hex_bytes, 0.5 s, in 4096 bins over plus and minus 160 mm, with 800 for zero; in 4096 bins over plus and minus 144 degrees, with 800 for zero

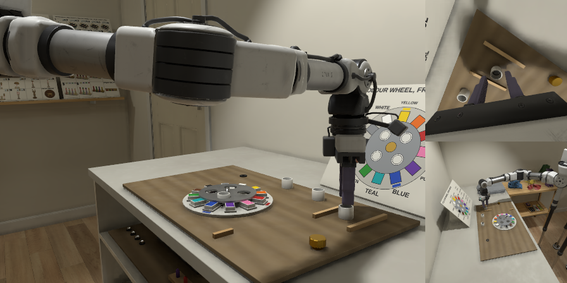R 253 214 658, 0 100 0, -25 0 -97, 39. Base. Camera 273, 0 15 99, 100 3 0

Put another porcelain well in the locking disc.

7FC8068D3800800800A53800800800
